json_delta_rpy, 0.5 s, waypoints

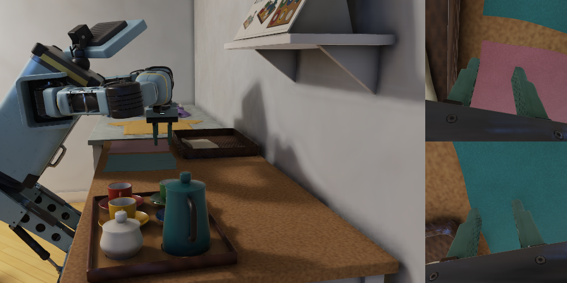R 442 -204 79, 0 0 -100, -100 2 0, 38. L 459 -4 80, 0 0 -100, -100 5 0, 40. Base. Camera 336 -1682 378, 19 96 -20, 98 -19 0

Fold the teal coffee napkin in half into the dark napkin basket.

{"right": {"position": {"x": -63.9, "y": -49.7, "z": -24.5}, "rotation": {"roll": -0.1, "pitch": 0.2, "yaw": -0.5}, "grip": 0.39}, "left": {"position": {"x": -72.4, "y": -54.1, "z": -24.9}, "rotation": {"roll": -0.5, "pitch": 0.0, "yaw": 0.8}}, "base": {"forward": -0.1, "left": -0.1, "turn_left": 0.0}}
